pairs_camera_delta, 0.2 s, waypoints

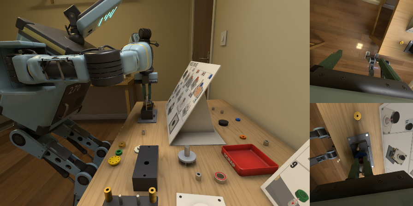R -38 -32 744, 5 95 31, 100 -3 -6, 13. L -61 -294 1087, 5 95 30, -5 31 -95, 110. Base. Camera 297, -5 -95 -30

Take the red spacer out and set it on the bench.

R: position x=+0 y=-5 z=-2 rotation rx=-0.1 ry=+0.0 rz=+0.0 grip=-4 | base forward=+0 left=+0 turn_left=+0.0
